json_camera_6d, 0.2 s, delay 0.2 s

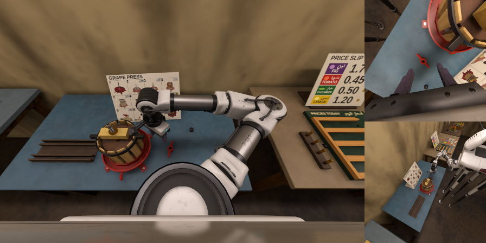R -107 68 576, -1 59 81, -81 -48 34, 58. Base. Head 0 54. Camera 1466, 0 -58 -81
{"arm": {"position": [-0.107, 0.068, 0.576], "rotation": [-0.585, 0.654, -0.479, -0.811, -0.479, 0.337], "gripper": 0.058}, "base": [0.000, 0.000, 0.000], "head": [0.001, 0.951]}

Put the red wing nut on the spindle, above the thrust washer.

{"arm": {"position": [-0.068, 0.115, 0.676], "rotation": [-0.184, 0.797, -0.575, -0.983, -0.151, 0.105], "gripper": 0.058}, "base": [0.000, 0.000, 0.000], "head": [0.002, 0.950]}
